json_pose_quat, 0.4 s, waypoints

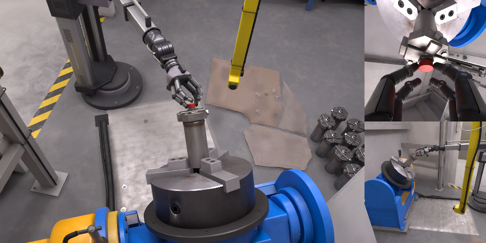R 731 -814 954, 62 -76 -20, 69 65 -33, 28, tips 18 -20 147, 18 24 147, -18 17 147, -18 -17 147. Camera 815 -1565 1841, -9 59 -80, 98 19 3
{"arm": {"position": [0.731, -0.814, 0.954], "rotation": [0.517, 0.209, 0.747, -0.362], "gripper": 0.028, "thumb": [0.018, -0.020, 0.147], "index": [0.018, 0.024, 0.147], "middle": [-0.018, 0.017, 0.147], "ring": [-0.018, -0.017, 0.147]}}

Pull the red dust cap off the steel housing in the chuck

{"arm": {"position": [0.731, -0.814, 0.953], "rotation": [0.520, 0.212, 0.745, -0.360], "gripper": 0.029, "thumb": [0.018, -0.021, 0.147], "middle": [-0.018, 0.009, 0.147], "ring": [-0.018, -0.009, 0.147]}}
